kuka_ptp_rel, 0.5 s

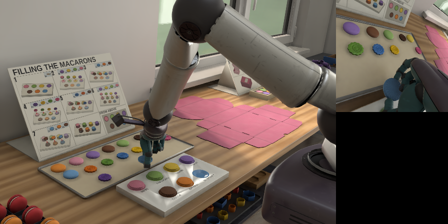R joints -35 61 -37 100 -8 7 73, 590 -20 39, 0 0 -100, 71 -71 0, 24, tips 16 19 107, 16 74 108, 6 44 69, -10 41 61, -21 40 55. Torso joints 730. Camera -111 797 599, 57 -74 -34, -77 -63 7

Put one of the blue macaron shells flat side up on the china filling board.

PTP_REL {A1 5.77, A2 -3.33, A3 -2.13, A4 17.97, A5 -7.01, A6 -22.08, A7 -6.22}
GRIP(21.8)
SET_ring({ring_x 0.1, ring_y 0.4, ring_z -1.2})
